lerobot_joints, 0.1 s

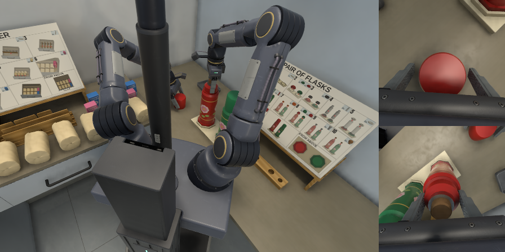R joints -25 32 1 95 -20 63 109, 447 -59 252, 0 1 -100, 95 31 0, 60. L joints 20 61 24 83 -24 41 -78, 545 119 39, 0 -42 -91, -100 -1 0, 100. Torso joints 568. Base. Camera -345 -141 819, 67 15 -73, 26 -96 4
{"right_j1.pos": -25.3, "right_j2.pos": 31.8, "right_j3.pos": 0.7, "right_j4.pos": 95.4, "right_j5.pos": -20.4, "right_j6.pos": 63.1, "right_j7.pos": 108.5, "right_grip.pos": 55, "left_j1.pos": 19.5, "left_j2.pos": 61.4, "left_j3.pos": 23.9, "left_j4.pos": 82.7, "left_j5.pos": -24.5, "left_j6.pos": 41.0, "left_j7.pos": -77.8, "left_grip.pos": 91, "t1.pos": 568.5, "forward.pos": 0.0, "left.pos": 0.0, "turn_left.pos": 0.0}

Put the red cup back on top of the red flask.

{"right_j1.pos": -25.6, "right_j2.pos": 31.8, "right_j3.pos": 0.1, "right_j4.pos": 95.4, "right_j5.pos": -20.1, "right_j6.pos": 63.0, "right_j7.pos": 110.7, "right_grip.pos": 49, "left_j1.pos": 19.3, "left_j2.pos": 61.7, "left_j3.pos": 23.8, "left_j4.pos": 82.8, "left_j5.pos": -24.6, "left_j6.pos": 40.6, "left_j7.pos": -77.6, "left_grip.pos": 86, "t1.pos": 568.4, "forward.pos": 0.0, "left.pos": 0.0, "turn_left.pos": 0.0}
